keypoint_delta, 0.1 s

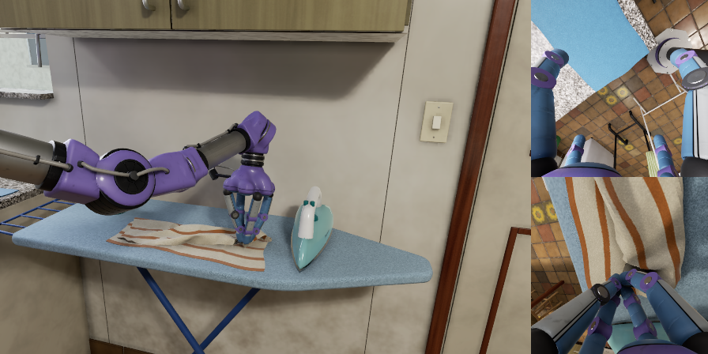R -43 421 852, -9 97 -22, 91 17 37, 0, tips 0 -6 182, 12 0 180, -1 12 182, -10 2 184. L -1114 146 859, 0 100 0, 99 0 -12, 195, tips 0 110 179, 110 0 179, 0 -110 179, -110 0 179. Camera 1345, 1 30 96, 100 -3 0

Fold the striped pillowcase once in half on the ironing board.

R507501475501500499501500500t500523487i472501482m501469479r535497479 L500500500
